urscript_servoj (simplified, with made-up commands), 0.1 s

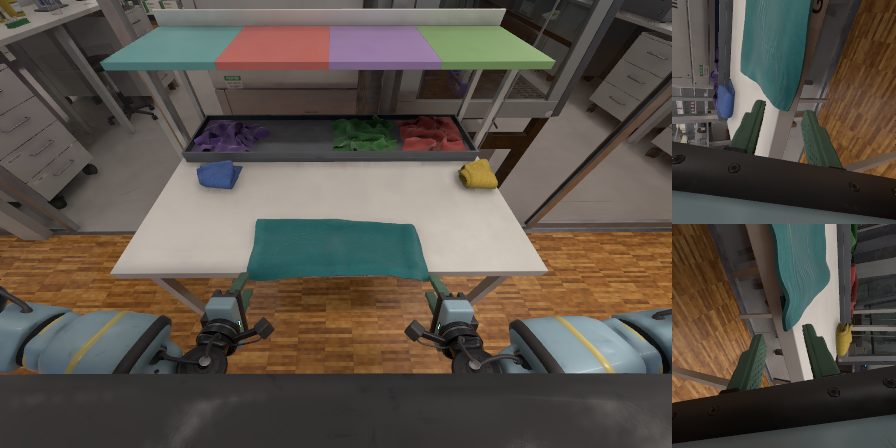R joints 84 51 -123 133 -29 -90 24, 404 -223 811, 91 -2 -42, 42 1 91, 40. L joints 85 48 -123 133 -28 -91 23, 408 208 815, 91 0 -42, -42 1 -91, 40. Torso joints 432. Base. Head 0 52. Camera 176 0 1336, 62 0 -78, 0 -100 0
right: servoj([1.4641, 0.8854, -2.1540, 2.3162, -0.5123, -1.5751, 0.4117])
right: rq_move(162)
left: servoj([1.4838, 0.8419, -2.1529, 2.3136, -0.4836, -1.5890, 0.4094])
left: rq_move(163)
set_torso([0.432])
set_base([0.000, 0.000, 0.0000])
set_head([-0.0012, 0.8990])

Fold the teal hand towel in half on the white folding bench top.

right: servoj([1.3879, 0.8783, -2.1335, 2.2575, -0.6238, -1.5734, 0.4269])
left: servoj([1.4279, 0.8219, -2.1578, 2.2555, -0.5836, -1.6075, 0.4369])
set_head([-0.0005, 0.8976])
